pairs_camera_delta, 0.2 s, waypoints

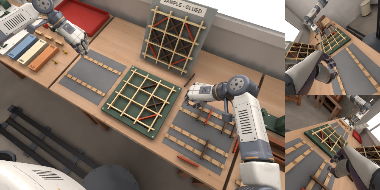R 205 41 719, -2 43 90, -93 -34 14, 5, tips 15 33 124, 16 61 126, 6 43 74, -10 40 66, -22 39 60. L -284 -197 789, 6 45 89, -86 -43 27, 17, tips 15 -31 124, 24 -62 125, 6 -62 125, -10 -40 66, -21 -39 59. Camera 740, -5 -45 -89

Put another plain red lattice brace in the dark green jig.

R: position x=+46 y=+9 z=-5 rotation rx=+0.5 ry=+4.1 rz=+8.2 grip=+1 thumb thumb_x=+0 thumb_y=+0 thumb_z=+0 index index_x=+0 index_y=+1 index_z=+0 middle middle_x=+0 middle_y=+0 middle_z=+0 ring ring_x=+0 ring_y=+0 ring_z=+0 little little_x=+0 little_y=+0 little_z=-1 | L: position x=+0 y=+0 z=+0 grip=-1 thumb thumb_x=+0 thumb_y=+0 thumb_z=+0 index index_x=+0 index_y=+0 index_z=+0 middle middle_x=+0 middle_y=+0 middle_z=+0 little little_x=+0 little_y=+0 little_z=+0
